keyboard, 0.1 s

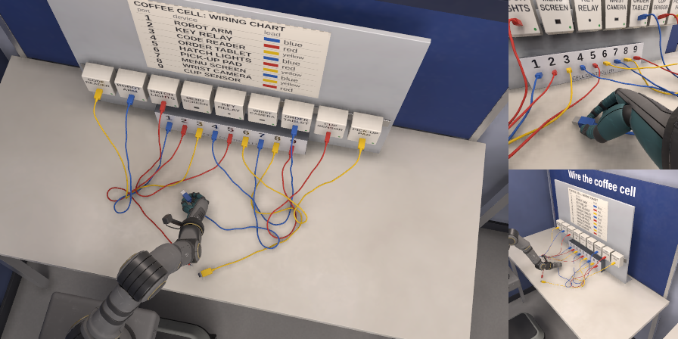R -190 1745 598, -49 64 59, 78 1 63, 3, tips 14 27 104, 14 50 105, 6 36 59. Base. Camera 1755, 0 93 37, 100 0 0

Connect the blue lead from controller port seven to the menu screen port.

> x3 middle 0 0 -2
